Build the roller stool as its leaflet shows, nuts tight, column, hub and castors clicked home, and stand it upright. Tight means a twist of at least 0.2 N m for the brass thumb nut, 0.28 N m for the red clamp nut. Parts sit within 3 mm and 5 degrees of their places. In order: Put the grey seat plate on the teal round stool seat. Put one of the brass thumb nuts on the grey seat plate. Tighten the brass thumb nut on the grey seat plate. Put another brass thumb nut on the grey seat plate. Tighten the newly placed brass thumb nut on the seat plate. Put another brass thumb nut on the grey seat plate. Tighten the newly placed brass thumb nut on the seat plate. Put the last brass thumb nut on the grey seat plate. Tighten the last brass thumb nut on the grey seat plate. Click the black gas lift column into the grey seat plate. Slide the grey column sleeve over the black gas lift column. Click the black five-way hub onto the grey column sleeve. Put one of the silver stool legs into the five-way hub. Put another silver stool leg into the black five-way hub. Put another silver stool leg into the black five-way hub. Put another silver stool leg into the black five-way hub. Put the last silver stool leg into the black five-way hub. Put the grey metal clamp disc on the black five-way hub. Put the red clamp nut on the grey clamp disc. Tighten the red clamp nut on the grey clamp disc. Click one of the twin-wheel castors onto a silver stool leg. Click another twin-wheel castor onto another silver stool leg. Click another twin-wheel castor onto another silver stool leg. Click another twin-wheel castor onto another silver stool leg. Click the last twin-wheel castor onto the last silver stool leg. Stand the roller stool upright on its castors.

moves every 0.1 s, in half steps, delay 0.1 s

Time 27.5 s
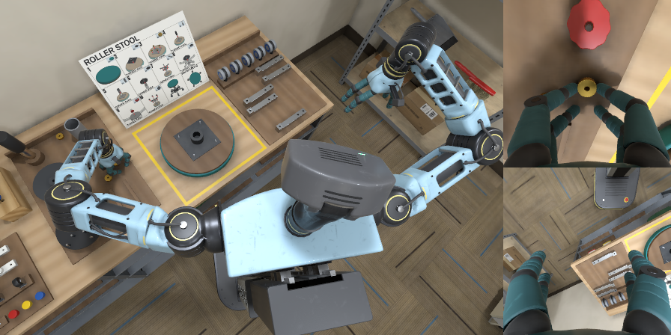C569 R600668367500600500401500485112t519434631i519566631m481566631r481434631e653647324 L395765349500600500560500580022t519519631i519481631m481483631r481517631e412667287

Lt500497499i500505498m500504499r500496499
Lt500493498i500511496m500509497r500491497
Lt500490497i500515495m500512495r500488495
hold
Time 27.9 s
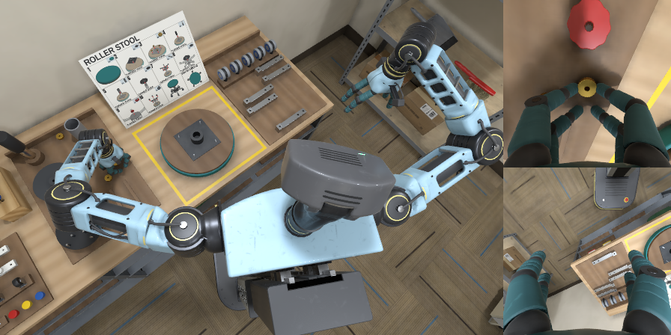C569 R600668367500600500401500485112t519434631i519566631m481566631r481434631e653647324 L395765349500600500560500580020t519518631i519482631m481490629r481509629e412667287

Lt500490497i500516495m500507497r500493497
hold
hold
L509478501
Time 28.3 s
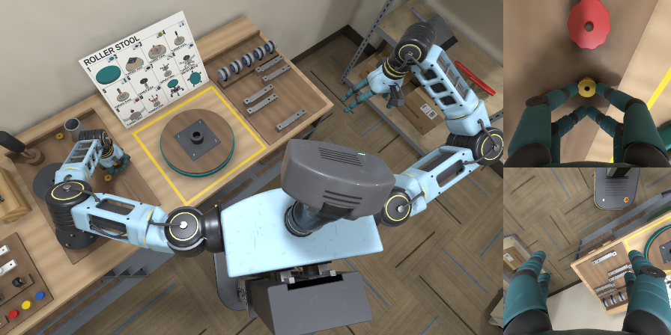C569 R600668367500600500401500485112t519434631i519566631m481566631r481434631e653647324 L395765349500600500560500580020t519518631i519482631m481493627r481506627e412667287

L523460504
L563448514
L606446523
L639448531500498500500e501480513
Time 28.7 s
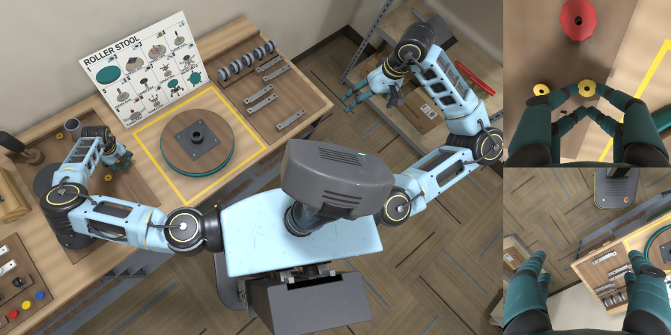C569 R600668367500600500401500485112t519434631i519566631m481566631r481434631e653647324 L404758351500600500560500580020t519518631i519482631m481493627r481506627e411665284

L656450535e505480530
L665452536
L667454535
L667454535
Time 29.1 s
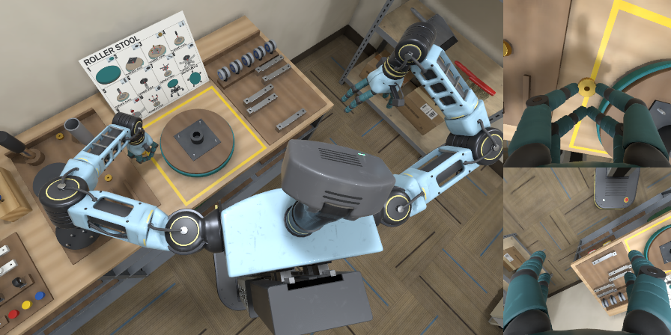C569 R600668367500600500401500485112t519434631i519566631m481566631r481434631e653648324 L430750358499600500559500581020t519518631i519482631m481493627r481506627e413662290

L664452534
L664452534e542480591
L664454534
L664466534499498498500
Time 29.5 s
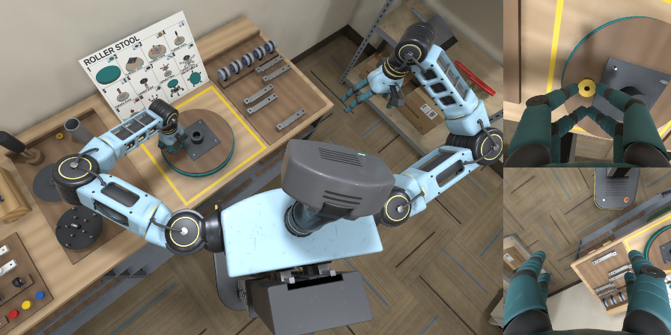C569 R600668367500600500401500485112t519434631i519566631m481566631r481434631e653648324 L457742364499600500559500581020t519518631i519482631m481493627r481506627e419659304

L662482535
L654512531
L641538530
L602552520
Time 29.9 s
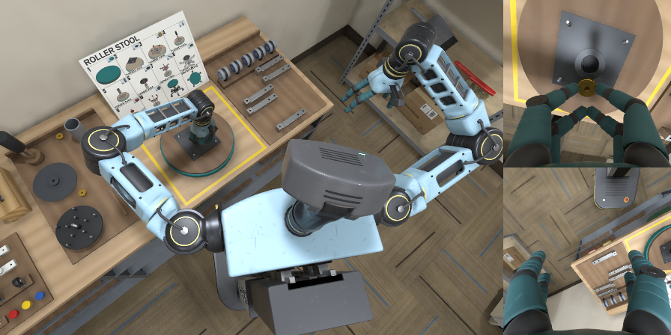C569 R601668367500600500401500485112t519434631i519566631m481566631r481434631e653648324 L483742371499600499558501581020t519518631i519482631m481493627r481506627e432660321

L560550511
L525534503
hold
hold
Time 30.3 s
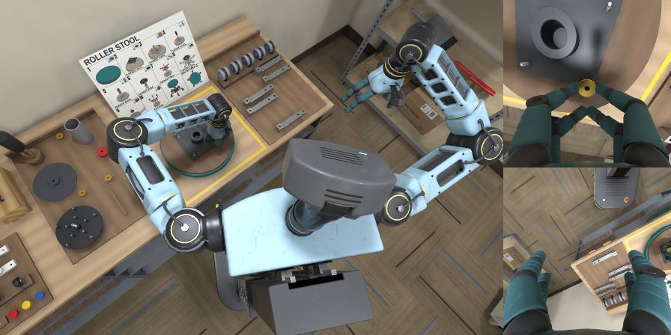C569 R601668367500600500401500485112t519434631i519566631m481566631r481434631e653648324 L491749372500600499558501581020t519518631i519482631m481493627r481506627e438664326

hold
hold
hold
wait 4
L497500497
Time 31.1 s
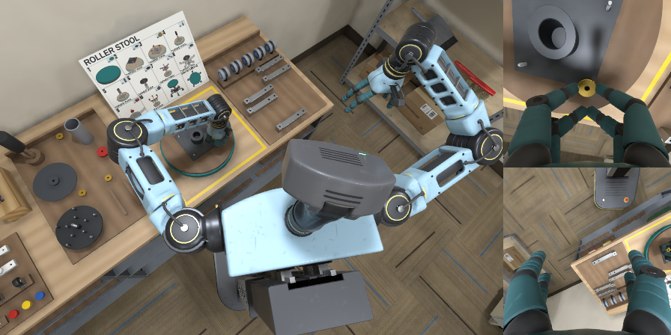C569 R601668367500600500401500485112t519434631i519566631m481566631r481434631e653648324 L491749373500600500558500581020t519518631i519482631m481493627r481506627e438664326

hold
hold
hold
L499498498
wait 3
L499502498
L499506498
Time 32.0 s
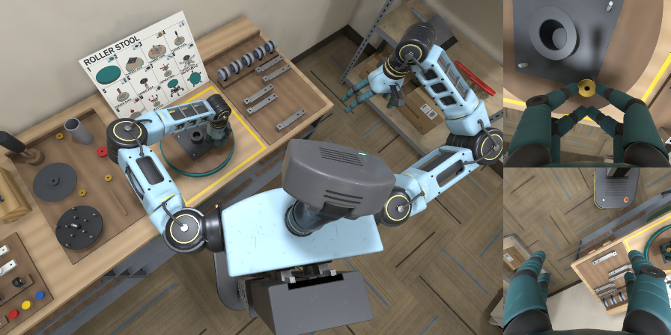C569 R601668367500600500401500485112t519434631i519566631m481566631r481434631e653648324 L491749372500600500558500581020t519518631i519482631m481493627r481506627e438664326

L501510497e506498504
L500512496
L500512496
L499512496
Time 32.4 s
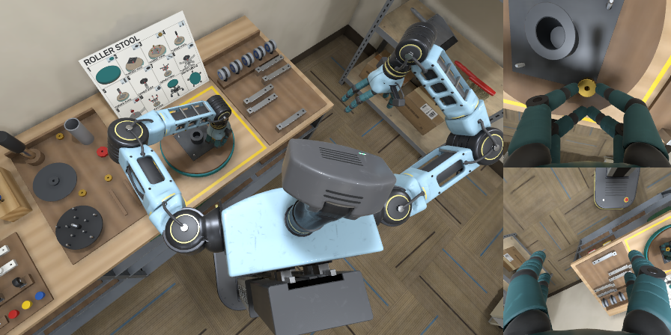C569 R601668367500600500401500485112t519434631i519566631m481566631r481434631e653647324 L491751372500600500558500581020t519518631i519482631m481493627r481506627e438664327

L499512498
L499514498502500499500
L499514498
L499512498
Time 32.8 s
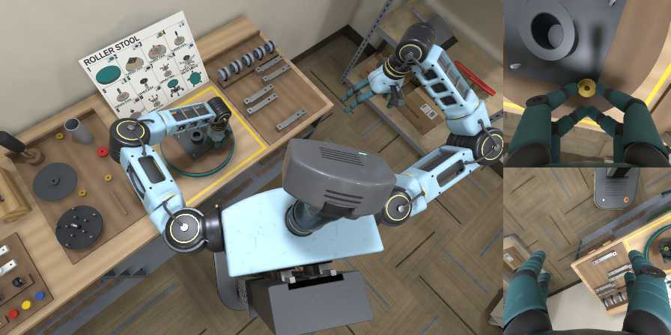C569 R601668367500600500401500485112t519434631i519566631m481566631r481434631e653647324 L491753372500600500558500581020t519518631i519482631m481493627r481506627e439666327

L499508498
L499498498
hold
hold
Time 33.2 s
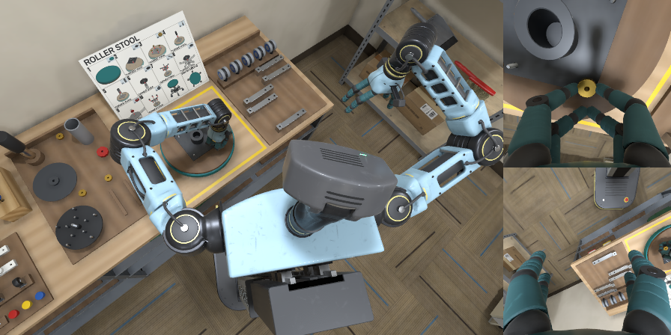C569 R601668367500600500401500485112t519434631i519566631m481566631r481434631e653647324 L491754372500600501558500581020t519518631i519482631m481493627r481506627e439666327

hold
hold
hold
L493500494500548500500
L487500488501598502500
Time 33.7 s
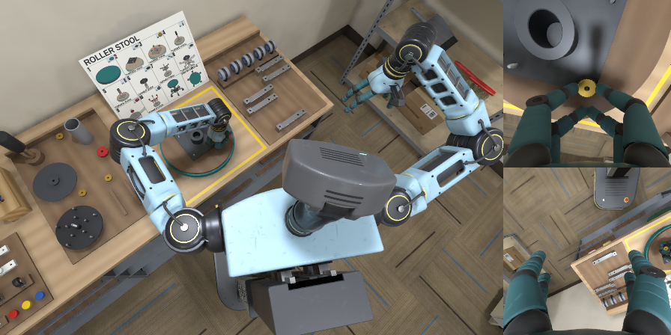C569 R601668367500600500401500485112t519434631i519566631m481566631r481434631e653647324 L491754372500600500559500581020t519518631i519482631m481493627r481506627e439666327

L480500487501634502500
L477500490500646500500
L476500494500650500500e488490492
L478500500500636500500t500493498i500513495m500503499r500497499
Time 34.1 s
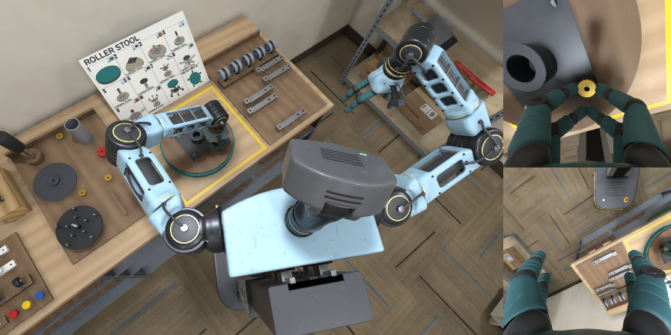C569 R601668367500600500401500485112t519434631i519566631m481566631r481434631e653647324 L488754370500600500600500509020t519517631i519482631m481493627r481506627e436665325

L491500499500554500500t500498500i500504499m500501500r500499500
L506500500500460500500t500501500i500499500m500499500r500501500
L517500500500390500500t500503500i500497500m500497500r500503500
L521500505500358500500t500504500i500496500m500495500r500505500
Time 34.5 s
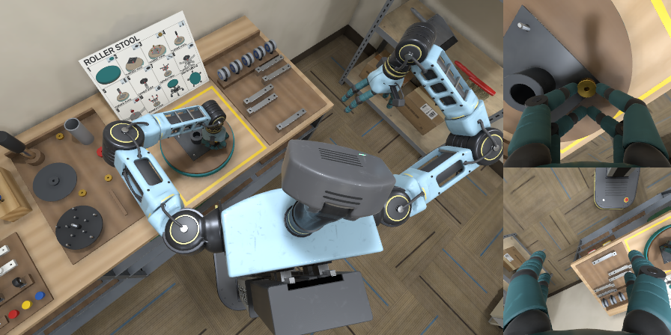C569 R601668367500600500401500485112t519434631i519566631m481566631r481434631e653648324 L487754370500600500600500498023t519519631i519480631m481492628r481507628e436664325

L520500507500348500500m500496500r500504500e518508512
L519500510499346498500i500498500e518506512
L514500514501346497500i500500499m500494502r500506502e518506512
L509500518502346499500i500501500m500492503r500508503
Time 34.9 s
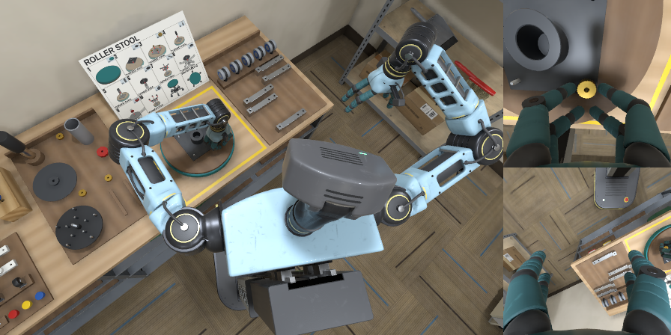C569 R601668367500600500401500485112t519434631i519566631m481566631r481434631e653647324 L491754372500600500566500575029t519522631i519477631m481488628r481512628e438666326

L506500521500346500500m500492503r500509503
L501500523500346500500m500494502
L495500521500344500500m500496501r500504501
L490498519502346499500
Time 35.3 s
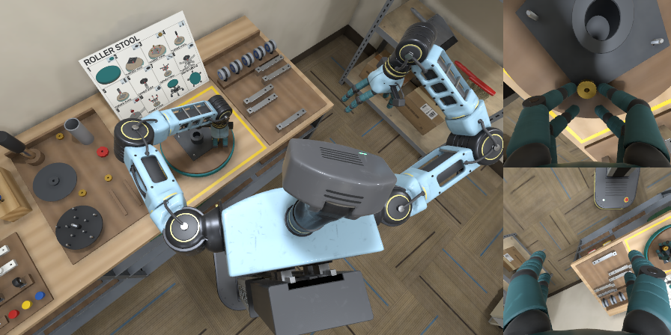C569 R601668367500600500401500485112t519434631i519566631m481566631r481434631e653647324 L491754376500600500471500596028t519522631i519478631m481480631r481520631e441668328

L485498517502346499500m500498500r500502500e503504501
L480498514502346499500t500495500i500506500m500505500r500495500
L478498511499346498500m500505500r500495500
L480500504499362498500t500495500i500506500
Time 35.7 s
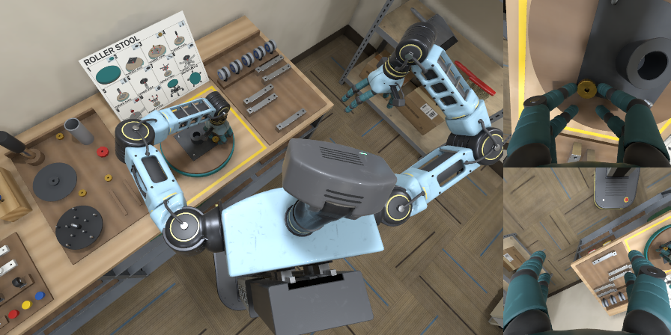C569 R601668367500600500401500485112t519434631i519566631m481566631r481434631e653647324 L489754379500600500407500537024t519520631i519480632m481482631r481518631e440668328

L492500501500444500500t500499500i500503499m500501500r500499500e500498500
L505500496500540500500t500495498i500508497m500505498r500495498e507494506
L516498492500612500500t500492497i500513495m500510496r500490496
L519498488500642500500t500490496i500516494m500513495r500487495
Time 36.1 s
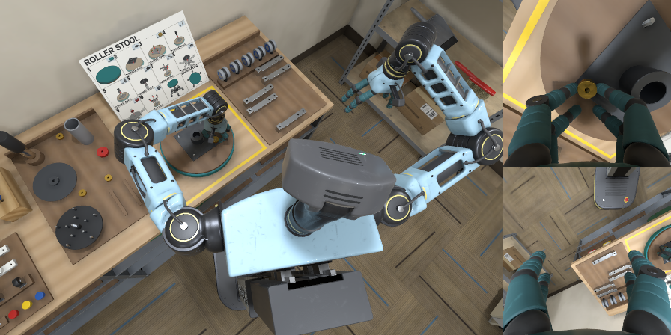C569 R601668367500600500401500485112t519434631i519566631m481566631r481434631e653648324 L489754379500600500406500535021t519518631i519482631m481487630r481513629e441668328

L517498483501652502500
L513498478501654502500t500489497i500516494m500506498r500494498
L509498475500654500500t500490497
L505498474500654500500e494494496
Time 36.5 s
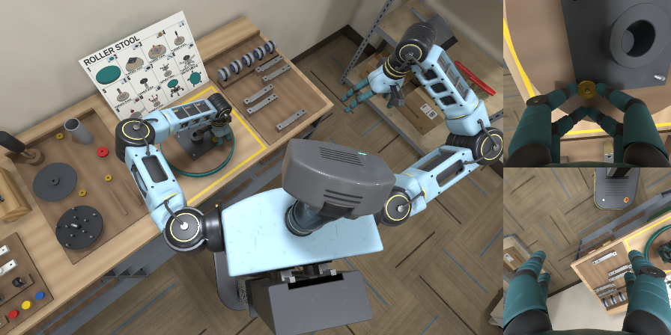C569 R601668367500600500401500485112t519434631i519566631m481566631r481434631e653648324 L491754376500600500468500595020t519518631i519482631m481494627r481507627e441668328

L499498475500654500500e491490495
L494498474500654500500e489486494
L489498477500654500500
L483498479500656500500
